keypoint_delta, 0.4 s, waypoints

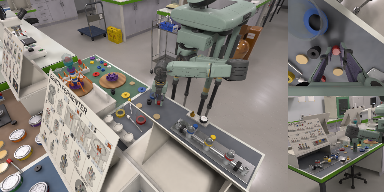R 82 698 734, 0 100 0, 96 0 -26, 22. Base. Camera 729, -1 66 75, 100 2 0

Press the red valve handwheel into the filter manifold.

R500488500510500497491500502
